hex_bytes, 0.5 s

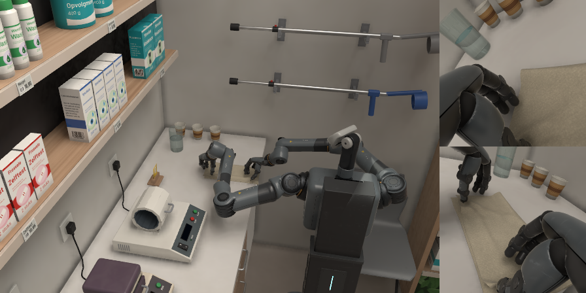R 162 1298 1772, -37 92 -9, -55 -14 83, 29, tips 17 24 124, 26 69 125, 6 70 125, -13 40 67. L -57 1301 1825, -2 100 1, 52 2 -85, 48, tips 17 -13 124, 26 -78 124, 6 -77 125, -13 -40 67. Camera 2238, 0 54 84, 100 0 0

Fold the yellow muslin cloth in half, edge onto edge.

7FC803800800800800B1C8008008008008008008008008008008008008AE81669C8008008018B68137D68008018088108007F87FF8027FA80C
